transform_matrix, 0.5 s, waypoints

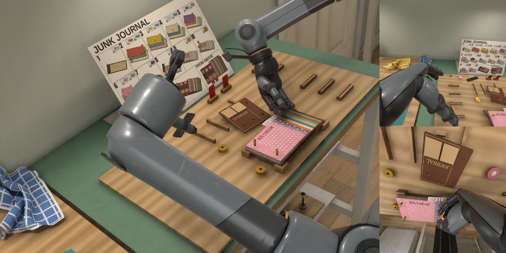R 502 -16 885, -76 61 -23, 6 -28 -96, 10, tips 17 33 123, 25 60 125, 6 60 124, -14 60 121. L 573 377 1087, -2 -61 -79, -98 -12 12, 96, tips 17 13 122, 29 -106 123, 6 -107 125, -18 -107 121. Base. Camera 127 866 1581, 49 -63 -61, -84 -52 -14
right matrix: 0.648 0.058 -0.759 0.502 0.740 -0.282 0.610 -0.016 -0.179 -0.958 -0.226 0.885; gripper: 0.010; thumb: 0.017 0.033 0.123; index: 0.025 0.060 0.125; middle: 0.006 0.060 0.124; ring: -0.014 0.060 0.121
left matrix: 0.172 -0.985 -0.020 0.573 -0.784 -0.124 -0.608 0.377 0.597 0.120 -0.793 1.087; gripper: 0.096; thumb: 0.017 0.013 0.122; index: 0.029 -0.106 0.123; middle: 0.006 -0.107 0.125; ring: -0.018 -0.107 0.121
base: 0.000 0.000 0.000

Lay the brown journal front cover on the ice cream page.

right matrix: 0.648 0.058 -0.759 0.489 0.740 -0.282 0.610 -0.016 -0.179 -0.958 -0.226 0.885; index: 0.024 0.060 0.125; middle: 0.006 0.059 0.124; ring: -0.013 0.060 0.121
left matrix: 0.172 -0.985 -0.020 0.560 -0.784 -0.124 -0.608 0.376 0.597 0.120 -0.794 1.087
base: 0.010 0.000 0.000
